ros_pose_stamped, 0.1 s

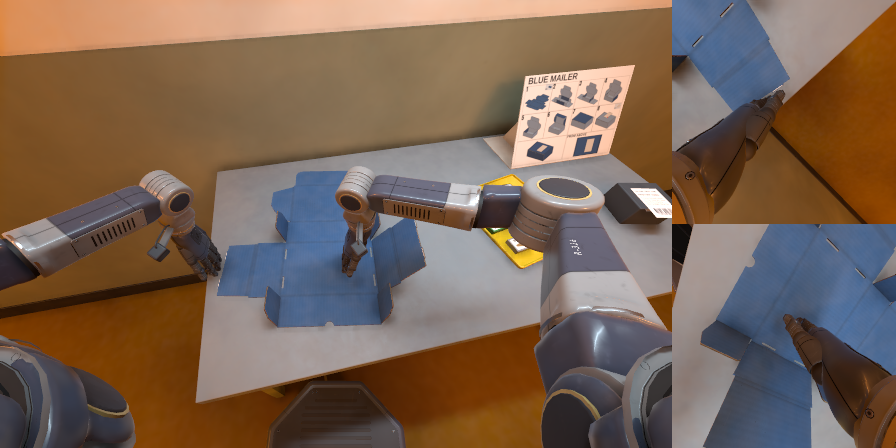R 439 -106 73, -4 -71 -70, 5 70 -71, 29, tips 55 104 74, 27 144 97, 5 151 104, -18 145 98, -39 118 91. L 426 398 76, -9 76 -65, -8 64 76, 27, tips 56 -104 74, 26 -141 100, 4 -150 105, -17 -145 97, -39 -121 88. Base. Head 0 53. Camera 104 1 656, 61 0 -80, 0 -100 0
right_pose: {position: {x: 0.4390, y: -0.1058, z: 0.0735}, orientation: {x: -0.028, y: -0.922, z: 0.387, w: 0.008}}
right_gripper: {position: 0.0285}
right_thumb: {thumb_x: 0.0554, thumb_y: 0.1040, thumb_z: 0.0745}
right_index: {index_x: 0.0265, index_y: 0.1437, index_z: 0.0967}
right_middle: {middle_x: 0.0047, middle_y: 0.1513, middle_z: 0.1044}
right_ring: {ring_x: -0.0176, ring_y: 0.1446, ring_z: 0.0979}
right_little: {little_x: -0.0390, little_y: 0.1184, little_z: 0.0906}
left_pose: {position: {x: 0.4257, y: 0.3978, z: 0.0764}, orientation: {x: 0.053, y: -0.906, z: -0.419, w: 0.023}}
left_gripper: {position: 0.0268}
left_thumb: {thumb_x: 0.0557, thumb_y: -0.1038, thumb_z: 0.0744}
left_index: {index_x: 0.0261, index_y: -0.1414, index_z: 0.0997}
left_middle: {middle_x: 0.0045, middle_y: -0.1500, middle_z: 0.1050}
left_ring: {ring_x: -0.0173, ring_y: -0.1450, ring_z: 0.0973}
left_little: {little_x: -0.0394, little_y: -0.1207, little_z: 0.0881}
base: {forward: 0.0000, left: 0.0000, turn_left: 0.000}
head: {pan: 0.001, tilt: 0.920}

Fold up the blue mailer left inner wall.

right_pose: {position: {x: 0.4381, y: -0.1081, z: 0.0659}, orientation: {x: -0.027, y: -0.913, z: 0.407, w: 0.013}}
right_gripper: {position: 0.0306}
right_thumb: {thumb_x: 0.0554, thumb_y: 0.1044, thumb_z: 0.0746}
right_index: {index_x: 0.0265, index_y: 0.1433, index_z: 0.0970}
right_middle: {middle_x: 0.0028, middle_y: 0.1559, middle_z: 0.0995}
right_little: {little_x: -0.0401, little_y: 0.1229, little_z: 0.0852}
left_pose: {position: {x: 0.4266, y: 0.3873, z: 0.0727}, orientation: {x: 0.052, y: -0.909, z: -0.412, w: 0.023}}
left_gripper: {position: 0.0287}
left_thumb: {thumb_x: 0.0558, thumb_y: -0.1039, thumb_z: 0.0744}
left_index: {index_x: 0.0264, index_y: -0.1440, index_z: 0.0962}
left_middle: {middle_x: 0.0034, middle_y: -0.1535, middle_z: 0.1014}
left_ring: {ring_x: -0.0172, ring_y: -0.1451, ring_z: 0.0971}
left_little: {little_x: -0.0400, little_y: -0.1230, little_z: 0.0850}
